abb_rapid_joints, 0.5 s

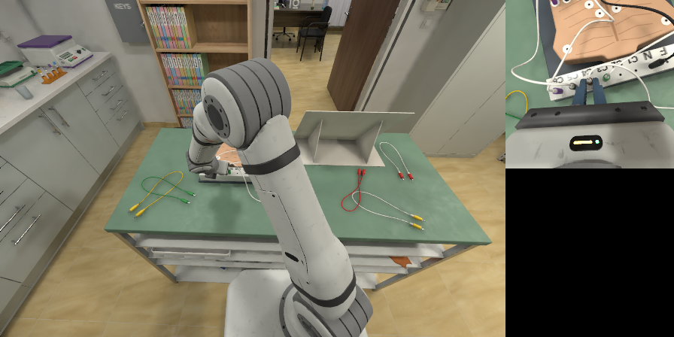R joints -41 32 115 -70 29 115, 547 284 78, 56 -12 -82, -23 -97 -1, 11. Torso joints 541. Base. Head 0 48. Camera 2 150 690, 67 0 -74, 0 -100 0
MoveAbsJ [-40.7,32.0,114.7,-69.8,29.1,115.5], vmax, fine, tool0;
g_MoveTo 11.5;
Set_torso [540.5];
Set_base [0.0,0.0,0.0];
Set_head [-0.1,48.0];

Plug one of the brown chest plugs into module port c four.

MoveAbsJ [-40.6,32.1,114.6,-69.6,29.2,115.2], vmax, fine, tool0;
g_MoveTo 0.3;
Set_base [0.2,0.0,0.0];
